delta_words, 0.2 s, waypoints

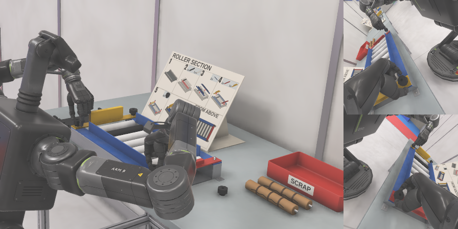R -11 689 1475, -1 100 0, -58 0 81, 14, tips 15 27 124, 15 66 125, 7 45 62, -10 43 56, -22 41 51. L -297 696 1847, 0 100 0, -63 0 78, 26, tips 15 -19 124, 15 -75 126, 6 -43 74, -10 -40 66, -21 -39 60. Base. Camera 1598, 2 33 94, 100 -6 0

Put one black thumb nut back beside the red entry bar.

R down 5 close 14t501515496i502486496m500500500r500500500l501500500 L right 0 close 1t500500500i500500500m500500500r500500500l499500500 B500500500
